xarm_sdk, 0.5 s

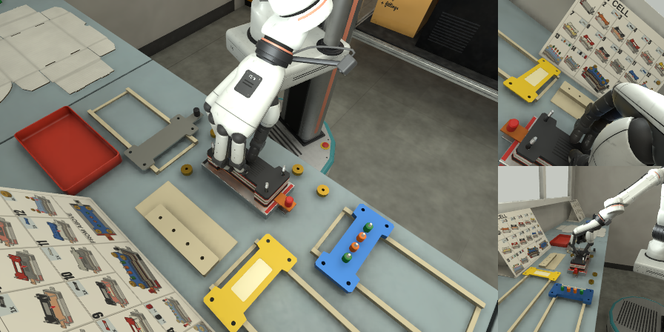R 440 454 81, 3 1 -100, 96 28 3, 9, tips 23 55 173, 33 85 176, 8 86 176, -14 61 79, -31 60 72. Base. Camera 633 753 561, -32 -48 -82, -85 53 2
arm.set_servo_cartesian([440.4, 453.9, 81.5, 178.0, -0.3, 106.3])
arm.set_gripper_position(57)
arm.move_thumb(23.1, 55.1, 172.7)
arm.move_index(33.1, 85.2, 176.4)
arm.move_middle(8.4, 85.9, 175.8)
arm.move_ring(-14.5, 61.3, 79.0)
arm.move_little(-31.2, 59.5, 72.4)
base.move(0.0, 0.0, 0.0)

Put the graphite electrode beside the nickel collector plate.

arm.set_servo_cartesian([438.2, 451.9, 71.7, 178.7, -0.1, 106.3])
arm.set_gripper_position(395)
arm.move_thumb(21.3, 22.6, 177.0)
arm.move_index(34.0, 109.3, 178.1)
arm.move_middle(9.4, 109.4, 178.1)
arm.move_ring(-14.2, 57.1, 92.8)
arm.move_little(-30.4, 56.4, 83.4)
base.move(0.2, 0.1, 0.0)
